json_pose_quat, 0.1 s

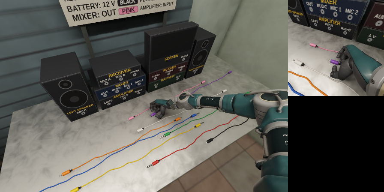R 563 -85 5, -26 45 -85, 87 49 0, 17, tips 17 24 107, 17 69 107, 6 44 74, -10 40 66, -21 39 60. Base. Camera 133 -8 650, 67 -3 -74, -5 -100 0
{"arm": {"position": [0.563, -0.085, 0.005], "rotation": [0.235, -0.485, -0.832, -0.137], "gripper": 0.017, "thumb": [0.017, 0.024, 0.107], "index": [0.017, 0.069, 0.107], "middle": [0.006, 0.044, 0.074], "ring": [-0.010, 0.040, 0.066], "little": [-0.021, 0.039, 0.060]}, "base": [0.000, 0.000, 0.000]}

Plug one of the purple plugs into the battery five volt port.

{"arm": {"position": [0.563, -0.086, 0.002], "rotation": [0.237, -0.483, -0.831, -0.141], "thumb": [0.017, 0.024, 0.106], "middle": [0.006, 0.044, 0.075], "little": [-0.021, 0.040, 0.060]}}
